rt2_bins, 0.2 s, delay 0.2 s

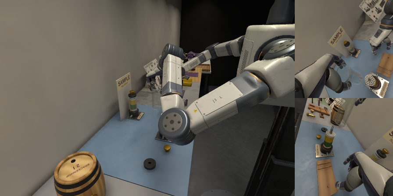R 470 -203 133, -13 12 -98, 64 77 1, 41, tips 15 8 125, 15 85 126, 6 43 74, -10 40 66, -21 39 60. L 497 10 311, 0 0 -100, -88 47 0, 51, tips 15 -14 124, 24 -81 125, 6 -80 125, -10 -42 56, -22 -42 51. Base. Camera 283 722 608, 32 -85 -42, -94 -34 -4

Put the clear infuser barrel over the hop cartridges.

0 128 128 128 128 128 128 147 128 128 128 128 128 128 128 128 128 128 128 128 128 128 128 118 122 127 128 127 126 158 128 128 128 128 128 128 128 128 128 128 128 128 128 128 128 128 128 128
